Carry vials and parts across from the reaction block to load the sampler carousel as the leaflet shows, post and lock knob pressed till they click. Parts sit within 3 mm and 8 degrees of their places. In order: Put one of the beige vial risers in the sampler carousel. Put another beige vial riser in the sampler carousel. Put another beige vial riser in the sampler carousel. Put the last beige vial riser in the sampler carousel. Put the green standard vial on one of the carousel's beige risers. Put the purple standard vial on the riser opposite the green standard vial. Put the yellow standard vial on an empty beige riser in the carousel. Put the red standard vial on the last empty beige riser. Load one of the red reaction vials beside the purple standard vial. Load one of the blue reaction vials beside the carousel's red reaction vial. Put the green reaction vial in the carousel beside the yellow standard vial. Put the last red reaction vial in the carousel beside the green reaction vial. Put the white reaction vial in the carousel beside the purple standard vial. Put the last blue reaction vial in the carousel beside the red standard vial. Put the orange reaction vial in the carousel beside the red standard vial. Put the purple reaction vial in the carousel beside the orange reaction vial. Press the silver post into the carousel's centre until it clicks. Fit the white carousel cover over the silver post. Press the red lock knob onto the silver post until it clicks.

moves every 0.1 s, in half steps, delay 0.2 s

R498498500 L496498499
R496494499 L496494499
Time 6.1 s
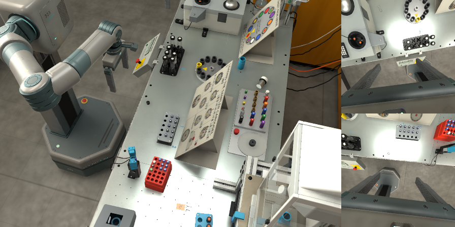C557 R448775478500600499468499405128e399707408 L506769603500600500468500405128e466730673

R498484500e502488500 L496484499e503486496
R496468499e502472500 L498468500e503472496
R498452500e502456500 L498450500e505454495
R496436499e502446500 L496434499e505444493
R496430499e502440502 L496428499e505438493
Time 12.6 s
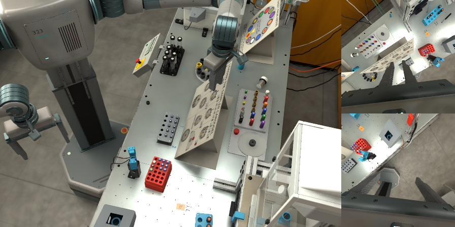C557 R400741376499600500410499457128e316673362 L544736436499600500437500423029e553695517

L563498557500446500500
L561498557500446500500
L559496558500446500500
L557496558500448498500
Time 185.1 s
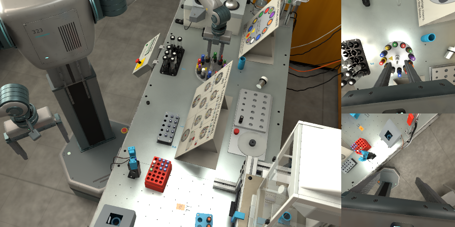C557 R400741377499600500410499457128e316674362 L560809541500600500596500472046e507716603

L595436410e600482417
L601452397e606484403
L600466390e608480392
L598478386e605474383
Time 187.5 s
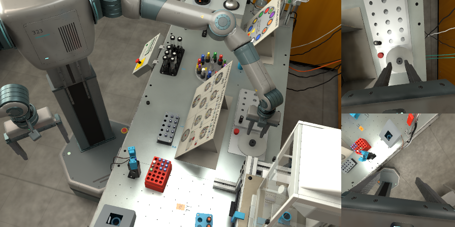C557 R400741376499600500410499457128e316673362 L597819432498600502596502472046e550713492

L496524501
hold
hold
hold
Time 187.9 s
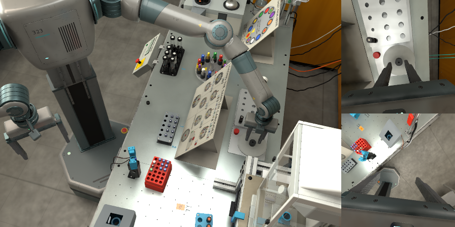C557 R400741377499600500410499457128e316673362 L596829429499600501596501472046e548720486

hold
hold
L498508502
L500520502
L500532502
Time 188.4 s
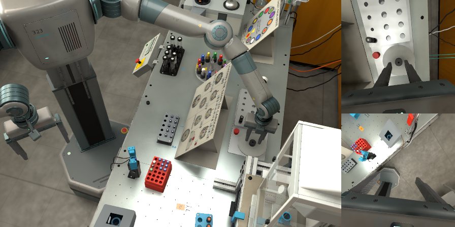C557 R400741376499600500410499457128e316673362 L596829429499600501596501472046e548720486

L498534500
L498530502
L498522502
L497514504
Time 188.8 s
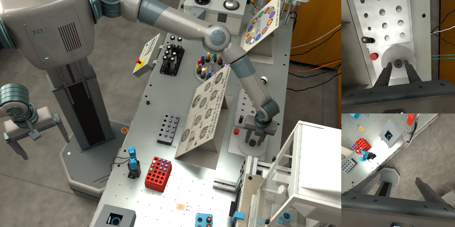C557 R400741376499600500410499457128e316673362 L597833429499600501596501472046e546724484

hold
hold
L498498502500500500460
L498498502500500500460
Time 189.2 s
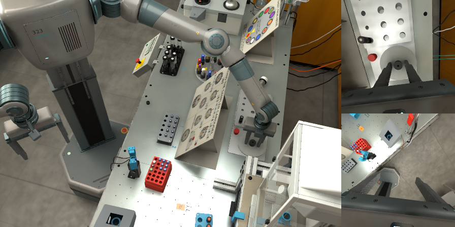C557 R400741376499600500410499457128e316673362 L597837429499600501596501472045e545727483

L496498501500500500460
L495498503500500500490
L495496503500500500490
L495484503500500500490
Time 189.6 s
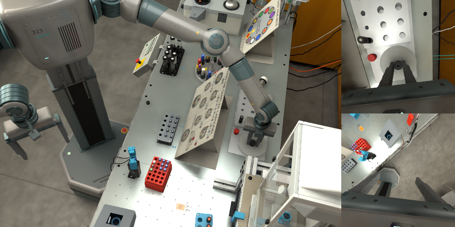C557 R400741376499600500410499457128e316673362 L597837429499600501596501472029e545727483

L496466501
L494436497
L492410497e520434517
L495386505e525420528
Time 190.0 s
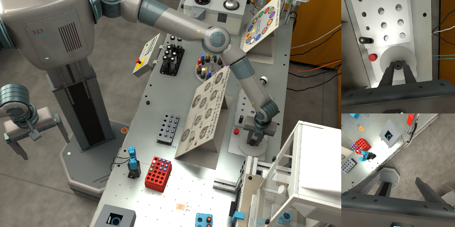C557 R401741376499600500410499457128e316673362 L597836430499600501596501472029e546726484

L499370520e526418544
L507368551e527418572
L511376584
L513398613
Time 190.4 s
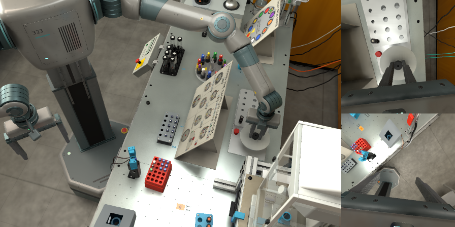C557 R400741376499600500410499457128e316673362 L597818430500600500596500472029e550714490

L510420633
L506438646502500502500
L503450656
L502458660
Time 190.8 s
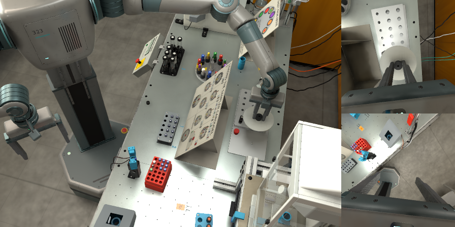C557 R400741377499600500410499457128e316673362 L600803447500600500596500472029e553703508

L504466662
L502470662
L496474661
L488476660
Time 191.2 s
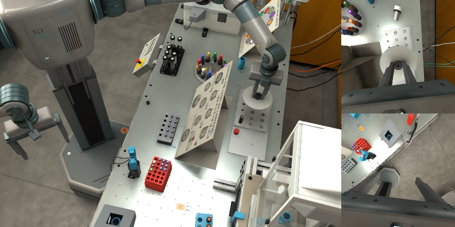C557 R400741376499600500410499457128e316673362 L601797471499600501596501472029e552701532

L480480659
L470484657e440532633
L457488656
L438492647
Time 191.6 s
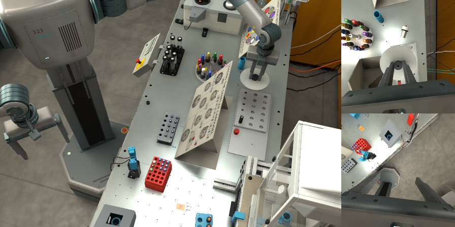C557 R400741377499600500410499457128e316673362 L600794495499600501596501472029e547703554

L421494637e414542628
L406498626e407538623
L393502617e399534617
L380510607e394528611
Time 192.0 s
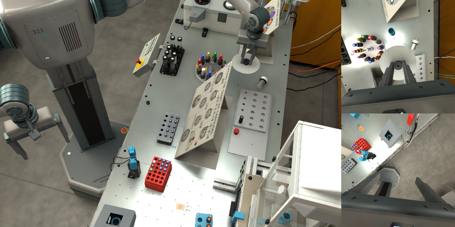C557 R400741377499600500410499457128e316674362 L591793518500600501596501472029e535709576

L374520594e391524602
L372538581e397520587
L378554568e405520572
L400566553
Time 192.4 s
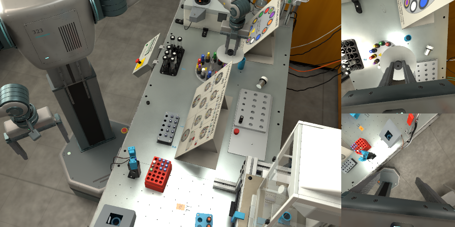C557 R400741377499600500410499457128e316674362 L577794532500600501596500472029e519714594

L426566536
L455554520
L479540509
hold
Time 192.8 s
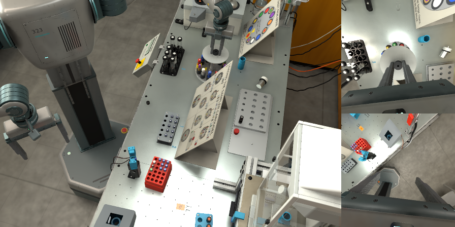C557 R400741377499600500410499457128e316674362 L560805542499600501596501472029e506717603

L496510501
hold
hold
hold
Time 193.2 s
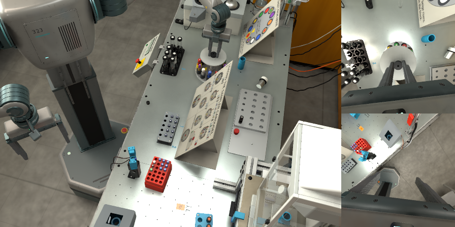C557 R401741376499600500410499457128e316674362 L558809543499600501596501472029e505717604

hold
L500504498
L501512496e507508495
L503520496e509514491
L500526498
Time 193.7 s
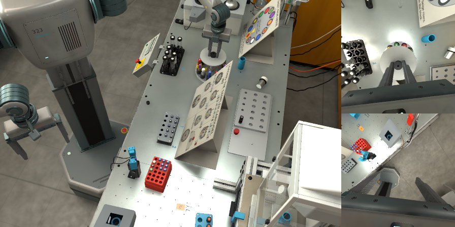C557 R400741376499600500410499457128e316674362 L558809543499600501596501472029e505718604

L500534500
L498538500
L498536502
L498528500
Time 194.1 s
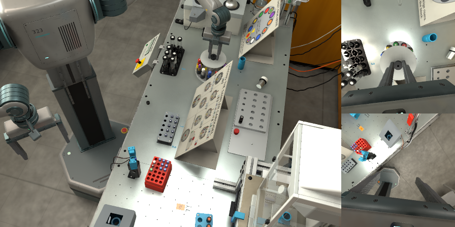C557 R400741376499600500410499457128e316674362 L559813542499600501596502472029e506719603

L498518500
hold
hold
hold
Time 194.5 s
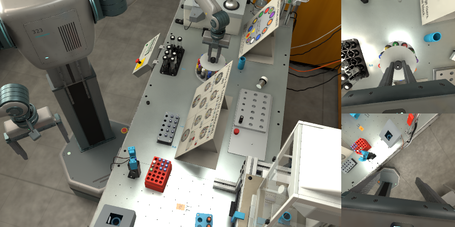C557 R400741376499600500410499457128e316674362 L559819542499600501596501472029e508720602

hold
hold
L498498502500500500515
L498498502500500500513
hold
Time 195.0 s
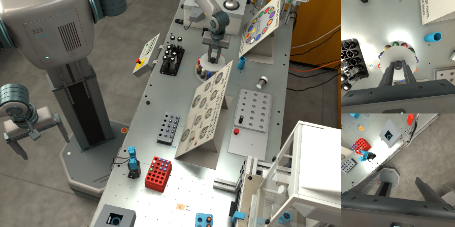C557 R400741376499600500410499457128e316674362 L559819542499600501596501472029e508720602

hold
L496488501
L496468501e491498507
L502442500e491492509
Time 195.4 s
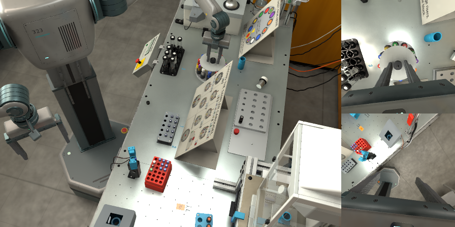C557 R400741376499600500410499457128e316674362 L559819542499600501596501472042e508720602

L510414497e495484507
L529400482e515474496
L554394461e544472474
L579406436500500500500e576476446
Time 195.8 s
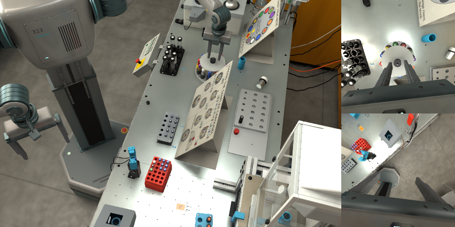C557 R400741377499600500410499457128e316674362 L560810542499600501596501472042e506719603

L596426414e600478421
L605448397e610478404
L604466387e614472390
L598478376e611468380
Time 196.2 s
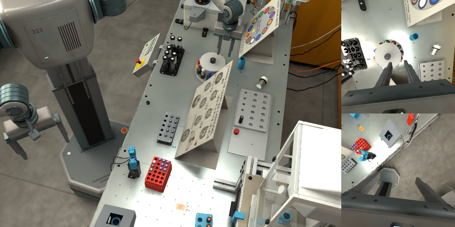C557 R400741377499600500410499457128e316674362 L569798534499600501596501472042e515715597

L585488366
L568496354
L551504346
L532510341
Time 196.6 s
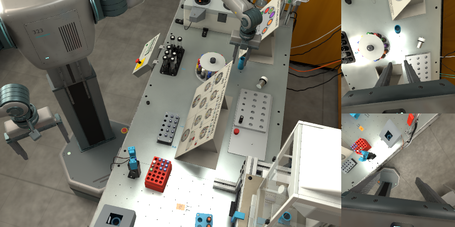C557 R401741376499600500410499457128e316674362 L587794513498600501596502472042e532711580

L512516336
L496526338
L481536340
L468546346
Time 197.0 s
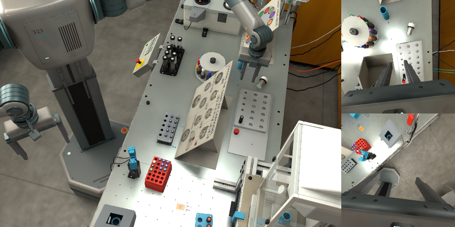C557 R400741376499600500410499457128e316674362 L592796492498600502596502472042e545704558

L459550353
L452558360
L449566370
L449580386e509522376
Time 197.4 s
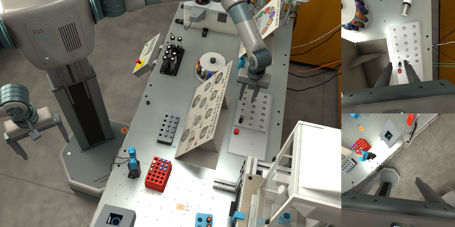C557 R400741376499600500410499457128e316674362 L589802468499600502596502472042e552702536

L454594409e504532383
L464602437
L478602467
L489586488
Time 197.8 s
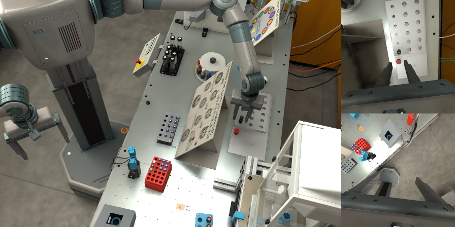C557 R400741376499600500410499457128e316673362 L582814449499600502596502472042e554705517

L496562499
L498538502
hold
hold
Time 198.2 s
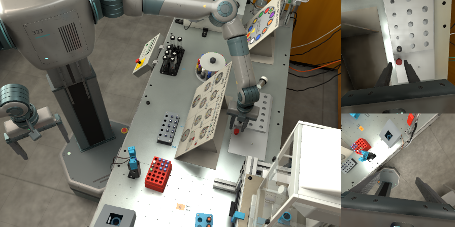C557 R401741376499600500410499457128e316673362 L579829445499600501596502472042e553711509

hold
hold
hold
hold
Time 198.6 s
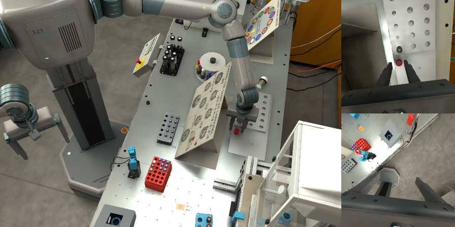C557 R400741376499600500410499457128e316673362 L579831445499600501596501472042e553712508

L501510504
L505522507
L503528506
L501524504
L497516504
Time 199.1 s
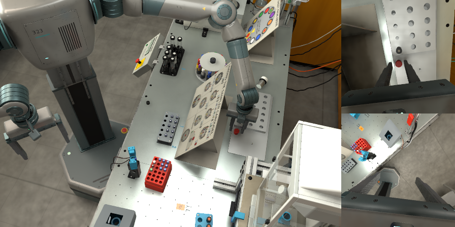C557 R400741376499600500410499457128e316673362 L580832445499600501596501472042e553713507

hold
hold
L498498502500500500460
L498496502500500500460
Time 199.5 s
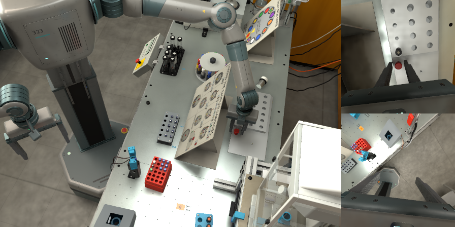C557 R400741376499600500410499457128e316673362 L580836445499600501596501472042e552715506

L498496502500500500475
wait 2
L498486502
L498474500
L498464500
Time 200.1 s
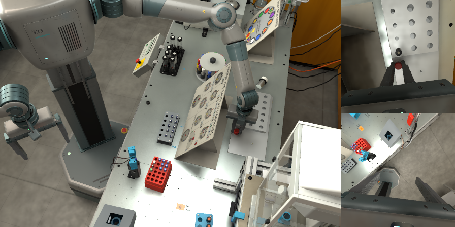C557 R400741376499600500410499457128e316673362 L580836446499600501596501472024e552715506

L498462500
L498470502
hold
hold
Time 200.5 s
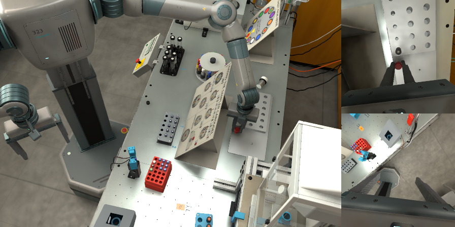C557 R400741376499600500410499457128e316673362 L580832445499600501596501472024e553713508

L496494499
hold
hold
L498480502
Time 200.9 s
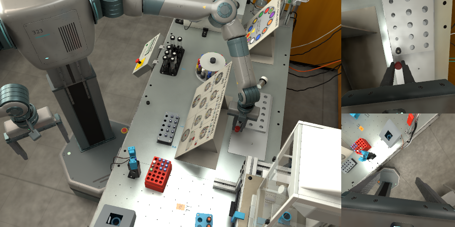C557 R400741376499600500410499457128e316673362 L580830445499600501596501472024e553712509

L500460502
L501430504e504466519
L505406509e504458531
L510392528e503452551
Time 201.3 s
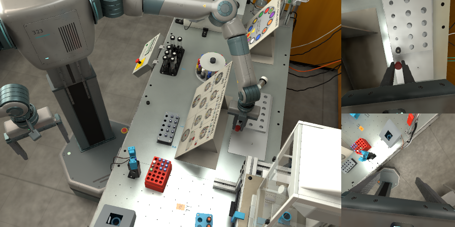C557 R400741376499600500410499457128e316673362 L581827445499600501596501472024e553712509

L519390553e503456569
L527398582
L530408607
L529420625
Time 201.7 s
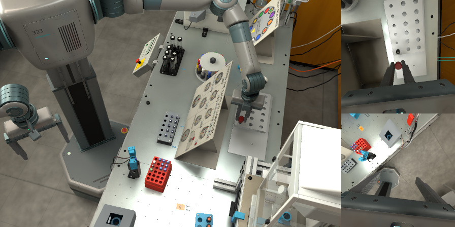C557 R400741376499600500410499457128e316673362 L583812450499600501596501472024e554704517

L526432635
L523442640
L519452642
L510460647
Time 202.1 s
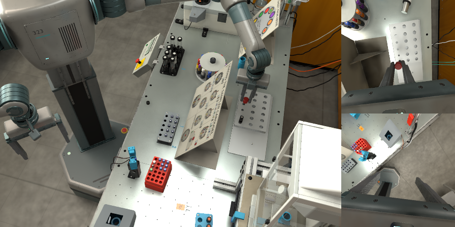C557 R400741377499600500410499457128e316674362 L588801466499600501596501472024e552702536

L498466649
L483472653
L471476652
L456482647
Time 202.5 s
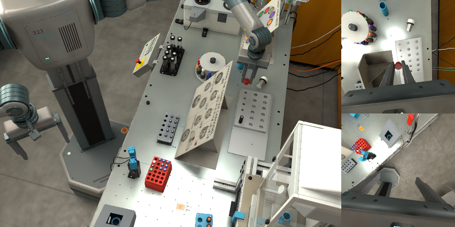C557 R400741376499600500410499457128e316674362 L590794490499600500596501472024e546704557

L441490639e420534616
L426500631
L413510621
L401524616e399526605
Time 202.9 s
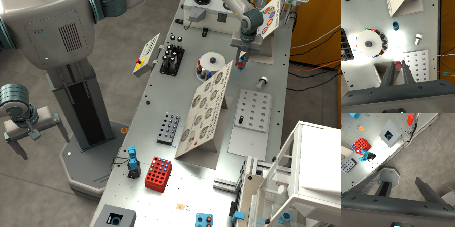C557 R400741377499600500410499457128e316674362 L584792513499600501596501472024e534708577

L394532609e396520599
L398546599e402522584
L406556584e412518569
L429560565
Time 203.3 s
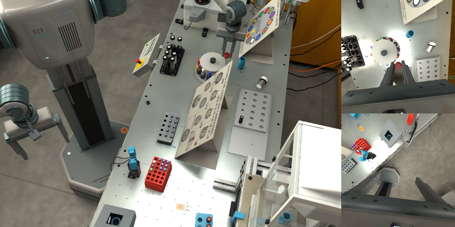C557 R400741376499600500410499457128e316674362 L570795531500600501596501472024e519713594

L449560546
L470548526
L482534514
L491518505
